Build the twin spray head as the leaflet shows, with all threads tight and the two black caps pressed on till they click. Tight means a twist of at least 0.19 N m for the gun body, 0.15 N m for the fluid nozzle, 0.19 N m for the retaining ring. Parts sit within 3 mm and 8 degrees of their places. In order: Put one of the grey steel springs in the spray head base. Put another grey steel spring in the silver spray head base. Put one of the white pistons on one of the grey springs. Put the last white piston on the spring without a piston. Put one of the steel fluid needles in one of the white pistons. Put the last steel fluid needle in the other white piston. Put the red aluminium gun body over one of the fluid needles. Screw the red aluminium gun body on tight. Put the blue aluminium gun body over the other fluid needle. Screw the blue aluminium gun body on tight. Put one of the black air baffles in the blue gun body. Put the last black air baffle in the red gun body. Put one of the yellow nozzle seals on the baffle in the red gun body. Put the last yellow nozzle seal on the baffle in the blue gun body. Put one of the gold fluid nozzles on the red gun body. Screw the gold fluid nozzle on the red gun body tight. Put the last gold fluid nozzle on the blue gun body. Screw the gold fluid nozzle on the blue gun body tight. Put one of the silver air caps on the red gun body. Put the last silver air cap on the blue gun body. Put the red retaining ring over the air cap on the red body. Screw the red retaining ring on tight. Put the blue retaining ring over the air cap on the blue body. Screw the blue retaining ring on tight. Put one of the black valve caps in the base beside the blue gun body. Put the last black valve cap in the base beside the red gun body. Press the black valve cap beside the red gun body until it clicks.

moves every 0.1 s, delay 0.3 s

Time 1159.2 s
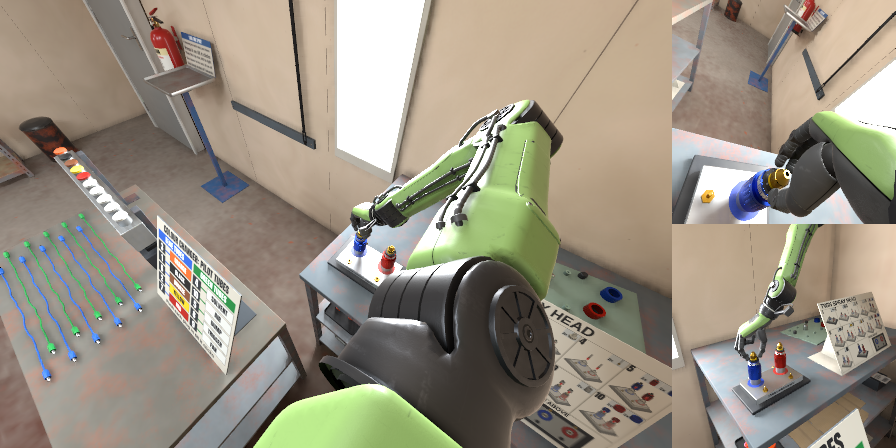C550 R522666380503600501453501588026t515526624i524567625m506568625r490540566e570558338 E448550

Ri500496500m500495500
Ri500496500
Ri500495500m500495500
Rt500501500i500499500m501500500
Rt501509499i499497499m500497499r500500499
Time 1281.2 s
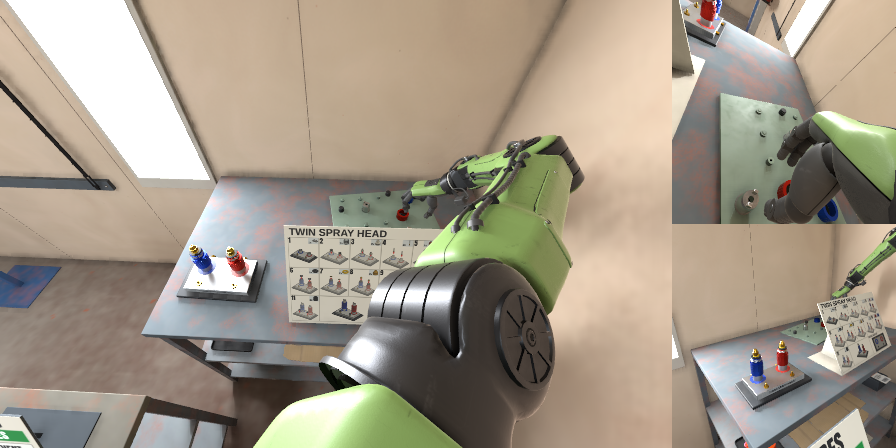C550 R567659395501600500414501551049t515515624i524579625m507579625r490541566e579565330 E448550

R500523501e500523500
R500518501e499521501
R500510501e499514501
hold
hold
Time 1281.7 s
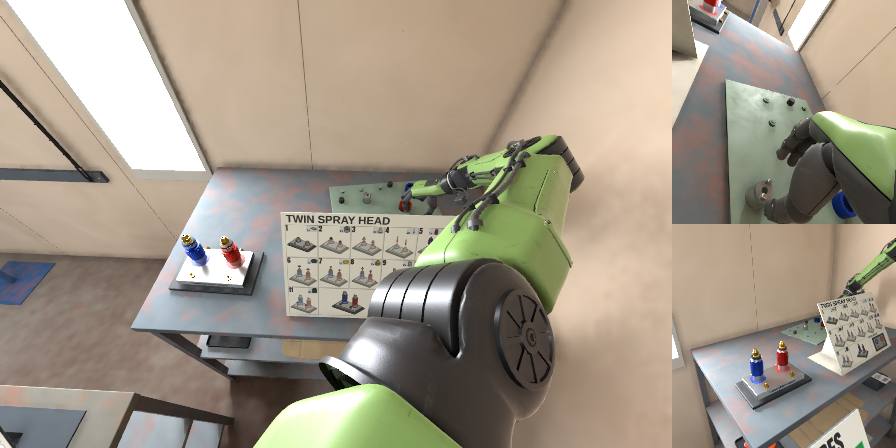C550 R567659396501600500414501551049t515515624i524579625m507579625r490541566e579565330 E448550

hold
R500505499e500505500
R500512499e500513500
R500520500e501519499
R500524500e500523500
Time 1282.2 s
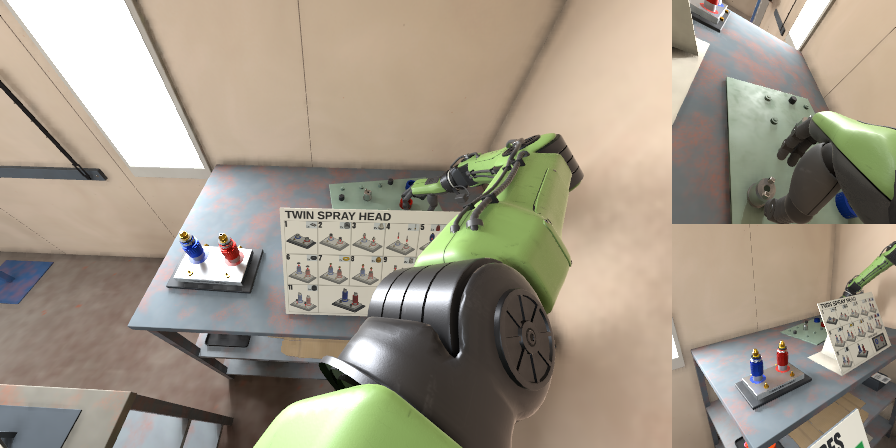C550 R567658396500600499414501550049t515515624i524579625m507579625r490541566e579566331 E448550

R500522500e500523500
R500516500e500517500
Re500508500
hold
hold
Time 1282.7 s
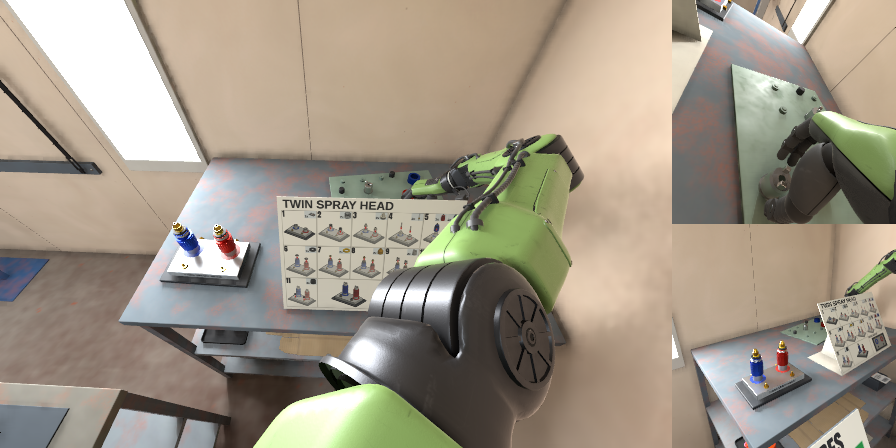C550 R567659396500600499414501550049t515515624i524579625m507579625r490541566e579565330 E448550

hold
hold
Rt500505500i500495500m500495500
R500500500
Rt500505500i500495500m500495500
Rt500504500i500495500m500496500
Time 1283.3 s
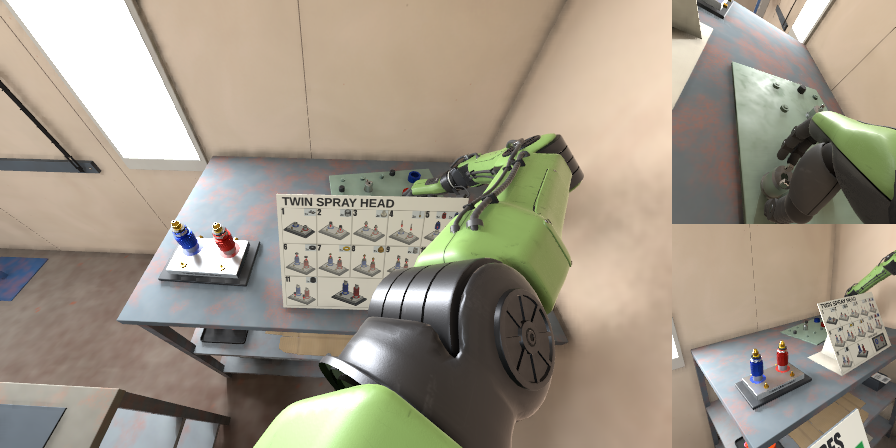C550 R567658396500600499414501550049t515515624i524579625m507579625r490541566e579566330 E448550

Rt500504500i500495500m500496500
Rt500504500i500495500m500496500
Rt500504500i500495500m500496500
Rt500504500i500495500m500496500
Rt500504500i500495500m500496500
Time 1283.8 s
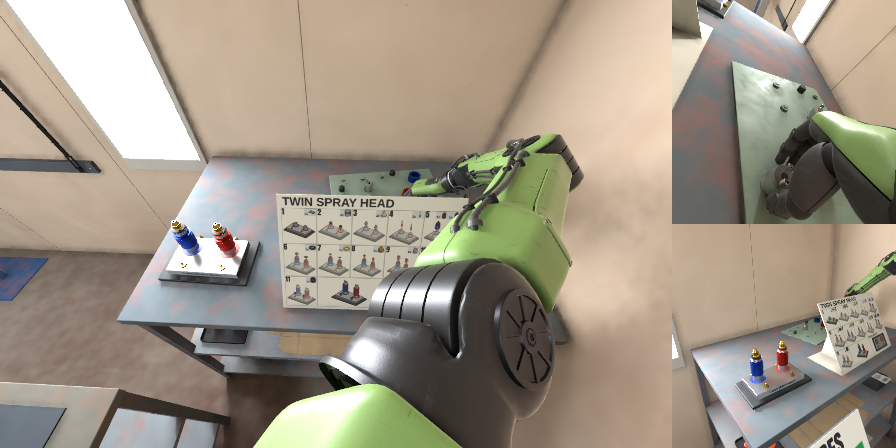C550 R567658396500600499414501551034t515522624i524571625m506572625r490541566e579566330 E448550

Rt500499500i500494500m500496500
Rt500499500i499500500m500496500
Rm500495500
Rm500498500
Rt501506499i500495499m500499499
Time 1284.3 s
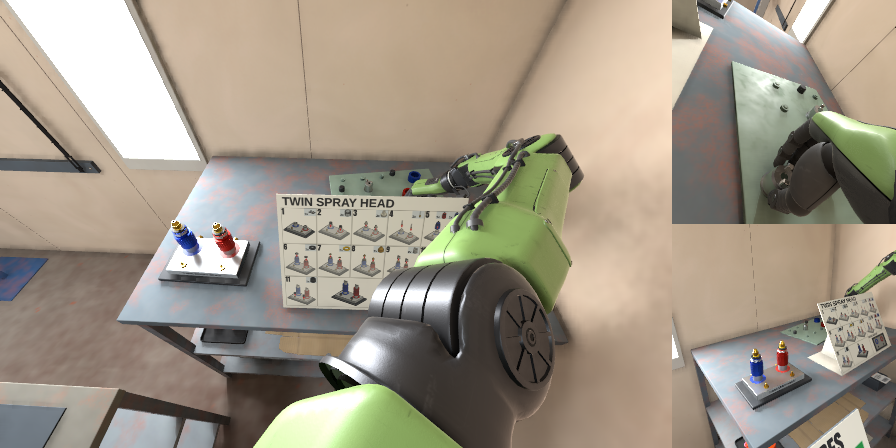C550 R567658396500600499414501551025t515525625i524564626m506566625r490541566e579566330 E448550

Rt501511498i500492499m500498499r500500497
Rt501512497i500492498m500496498
Rt500510498i499494499r500500497
Rt501508499i499495499r500500497
Rm499497499
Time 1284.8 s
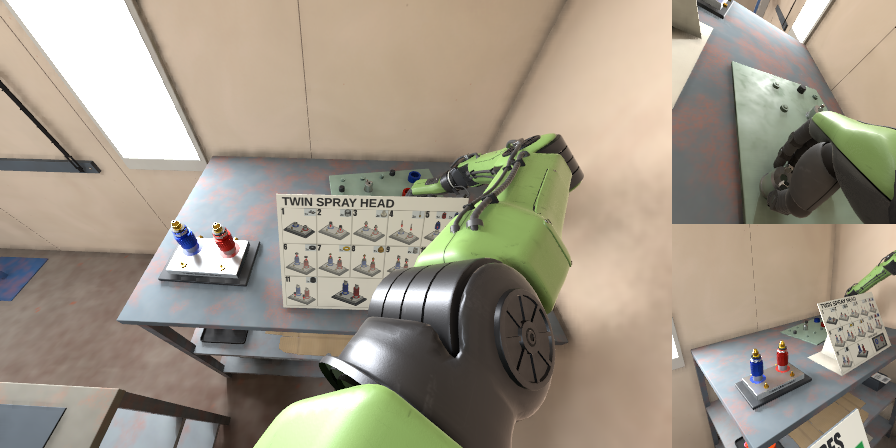C550 R567658396500600499414501551024t515524625i524563626m507564625r490541565e579566330 E448550

Rr500500497
R500497500r500500497
R500491500e500492500
R500485500e500485500
R499479499i499495498r500501499e500480500
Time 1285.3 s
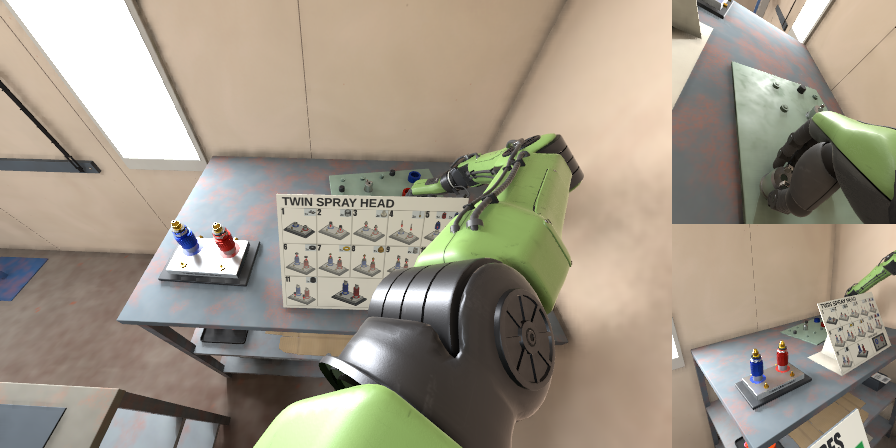C550 R567658396500600499414501551023t515525625i524563626m506564625r490541560e579566330 E448550

R499474499e499477501
R499469499e498474502
R500471499e499475501
R500475498e500477500
R500475498e500477500
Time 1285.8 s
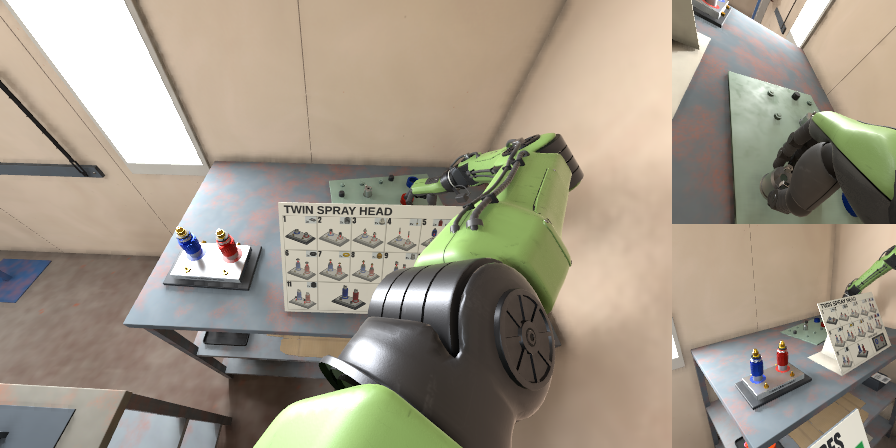C550 R567658396500600499414501550023t515525625i524563626m506564625r490541558e579565330 E448550

R499475498e500477500
R499475499e500477500
R499475498e500477500
R500475498e500477500
R500474498e500477500
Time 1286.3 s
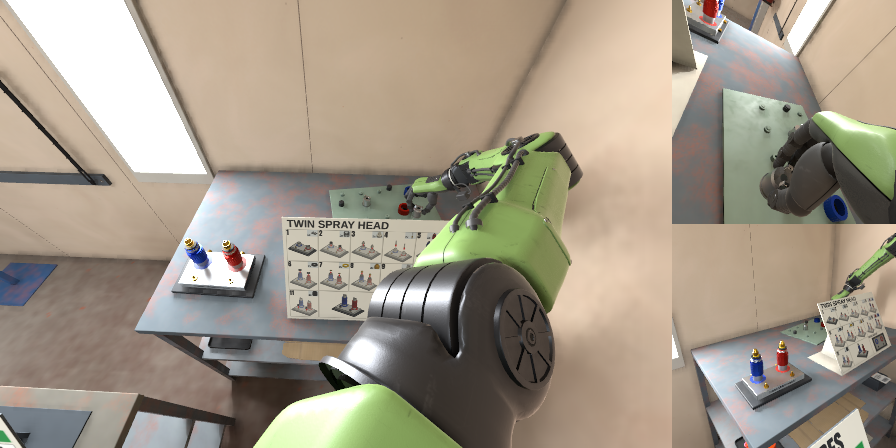C550 R567657396500600498413501550023t515525625i524563626m506564625r490542558e579566331 E448550

R500475498e500477500
R499475498e500477500
R499475499e500477500
R499475499e500477500
R499477498e500478500
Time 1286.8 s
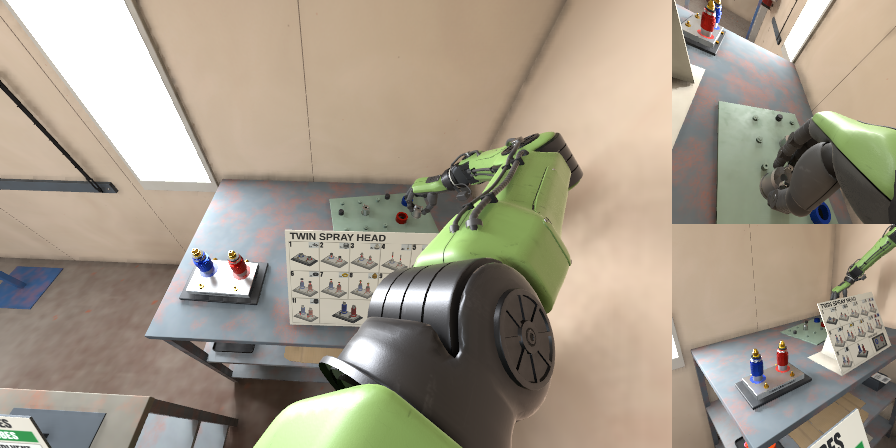C550 R567657396500600498413501550023t515525625i524563626m506564625r490542558e579566331 E448550

R499482498e501479499
R500489498e501487499
R500495499
hold
hold
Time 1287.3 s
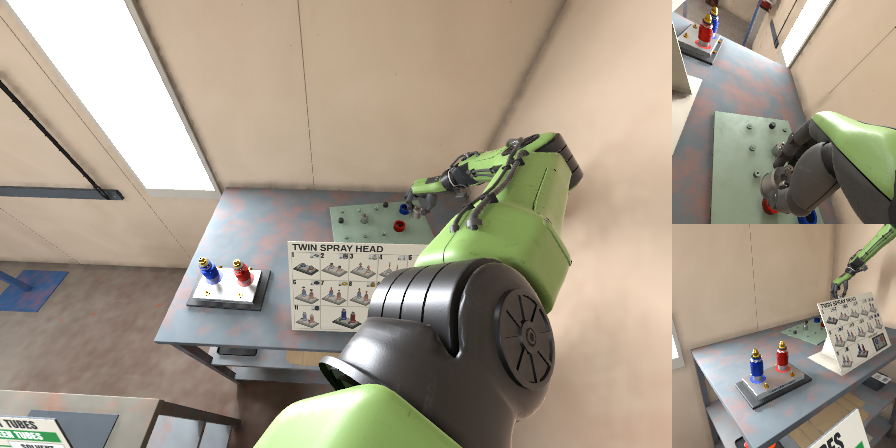C550 R567658396500600499414501550023t515525625i524563626m506564625r490542558e579566330 E448550

hold
hold
hold
B500500507
B500500519
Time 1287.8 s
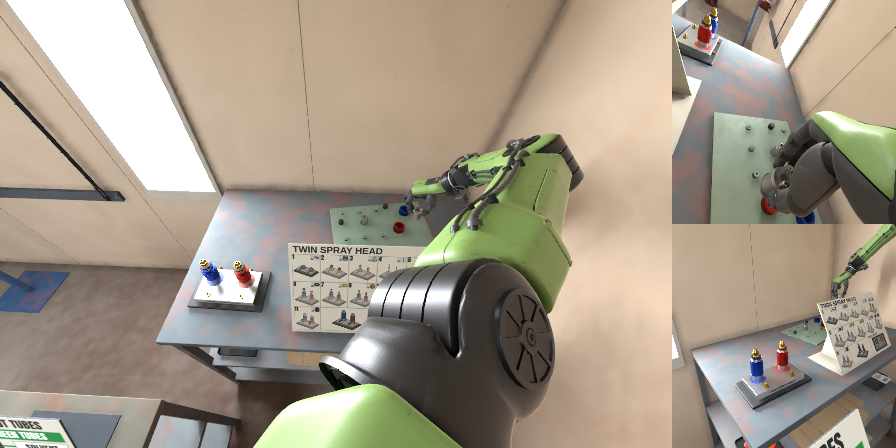C550 R567658396500600499414501550023t515525625i524563626m506564625r490542558e579566330 E448550

B500500534
R497499501 B500500547
B500500558
R497499500 B500500567
B500500574
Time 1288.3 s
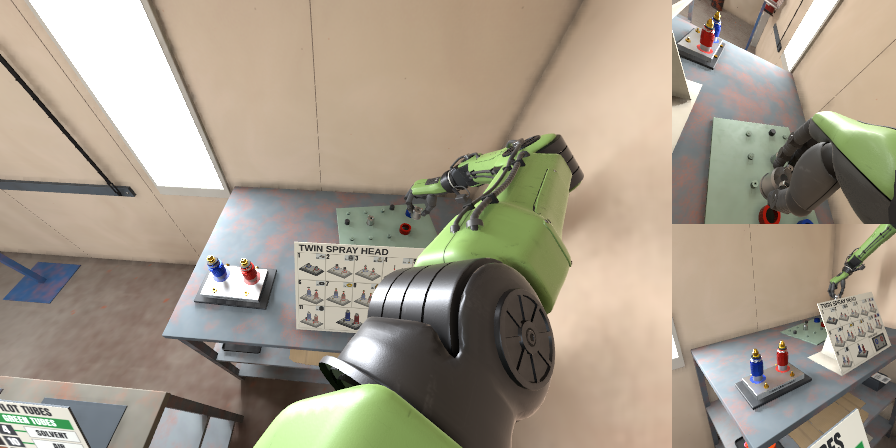C550 R567658396500600499414500550023t515525625i524563626m506564625r490542558e578566330 E448550

R499499499500499500500 B500500577
R499499500 B500500578
B500500577
B500500573
B500500566
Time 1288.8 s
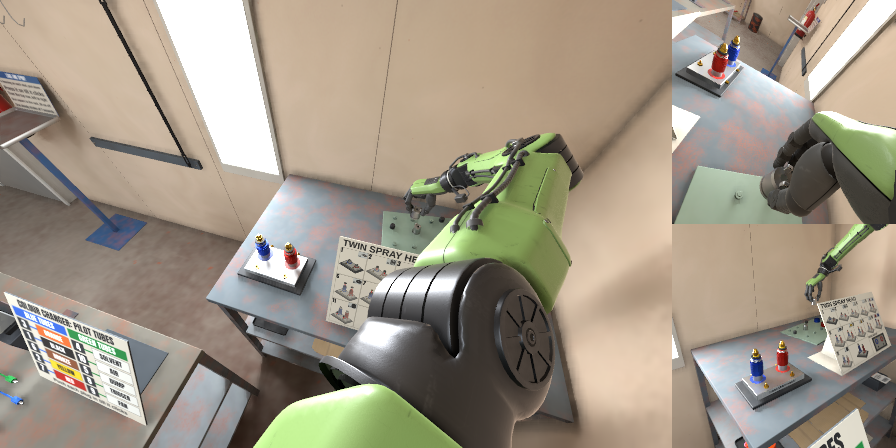C550 R567658396500600499413500550023t515525625i524563626m506564625r490542558e579566330 E448550

B500500557
R501500499 B500500545
R502500499 B500500532
B500500518
hold
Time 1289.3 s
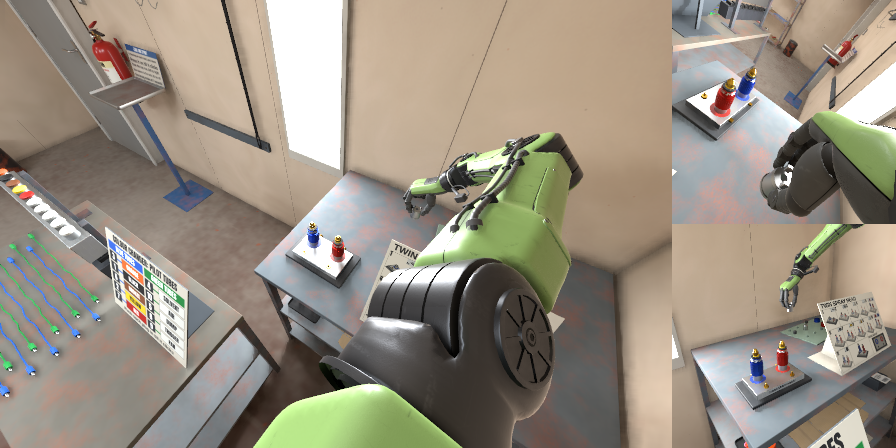C550 R567658396500600499413501550023t515525625i524563626m506564625r490542558e577566332 E448550

R502500499500501500500
hold
hold
hold
hold
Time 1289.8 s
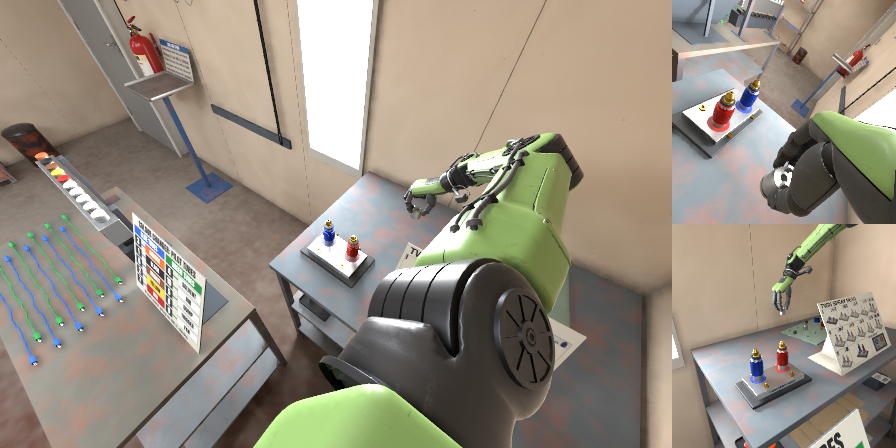C550 R567658396500600499413501550023t515525625i524563626m506564625r490542558e579566330 E448550

R495501500
R490502500500501500500
R484503501
R478504501500502500500
R473505501500502500500
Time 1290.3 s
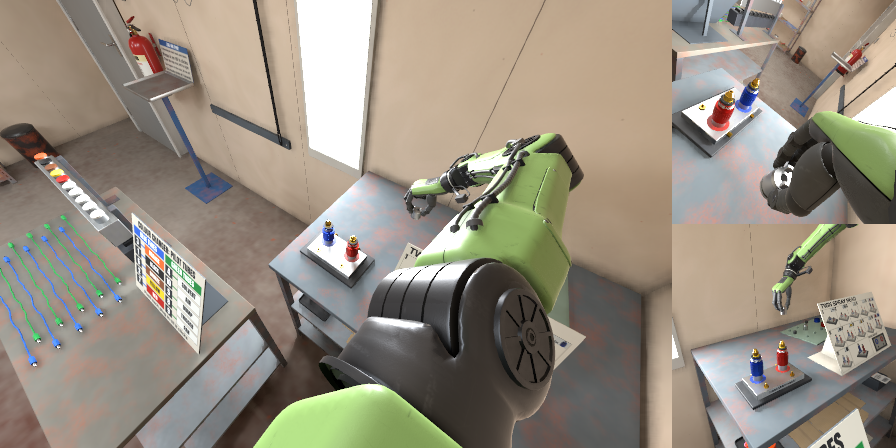C550 R567659396500600499414501551023t515525625i524563626m506564625r490542558e579566330 E448550

R469505500500503499500
R468505499500503499500
R467504497500503500500t501509498i499494499m501497499r500501500
R467503496r500501499
R467502494500502500500
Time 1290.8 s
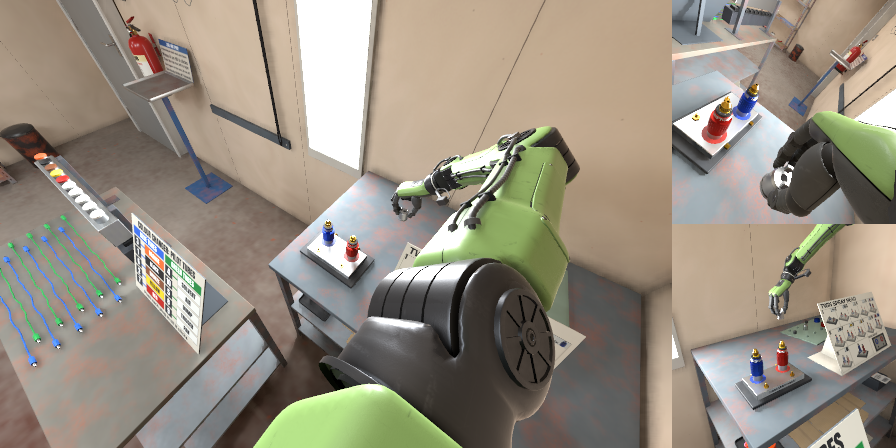C550 R555661396501600499415501553023t515525625i524563626m506564625r490542558e577564332 E448550

R467501493500503500500
R467501492500503500500
R469500491501503500500
R470500489500503501500
R471499486500503501500
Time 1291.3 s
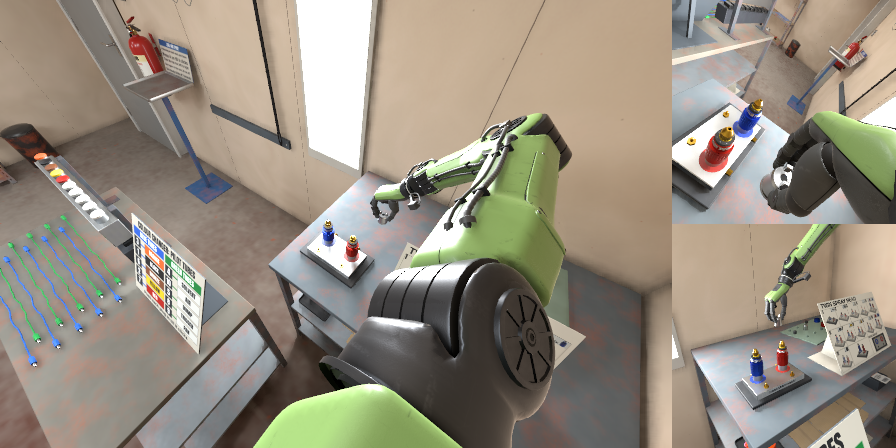C550 R538663394501600498418502557023t515525625i524563626m507564625r490543557e573561335 E448550

R471499485
R474498485500502500500
R478498486500503500500m499498499
R483498489i499494498m499497499
R489499492500501501500
